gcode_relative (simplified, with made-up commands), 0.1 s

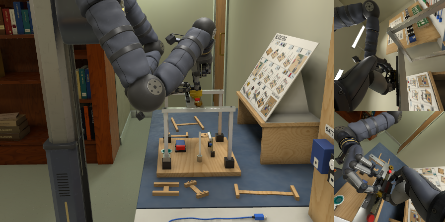R 369 -4 1100, 1 0 -100, 3 100 0, 21, tips 17 22 124, 16 71 125, 6 45 63, -10 43 56, -22 41 51. L 331 -3 1088, 100 -3 0, 3 91 -42, 36, tips 15 -21 124, 24 -71 125, 6 -72 125, -10 -43 56, -22 -42 51. Base. Camera 251 -1112 1362, 1 95 -30, 100 -2 -2

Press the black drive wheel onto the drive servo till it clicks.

T1 G91 G1 X0.0 Y0.0 Z0.0 A0.0 B0.0 C0.0 S5.2
T2 G91 G1 X-0.8 Y-0.8 Z-0.2 A0.0 B0.0 C0.0 S22.1
T2 M100 (thumb) -0.2 3.8 1.1
T2 M100 (index) 0.9 -2.1 0.7
T2 M100 (middle) 0.2 -2.0 0.9
T2 M100 (little) -0.3 0.0 1.1
